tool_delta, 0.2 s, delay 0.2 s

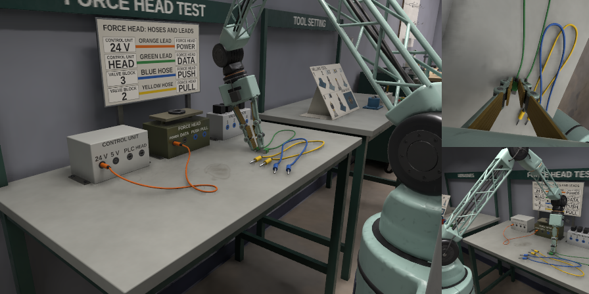R 131 354 1205, 31 94 -15, 85 -35 -41, 18. Camera 1234, 0 29 96, 100 0 0

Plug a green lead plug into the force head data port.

R500501506500500500499
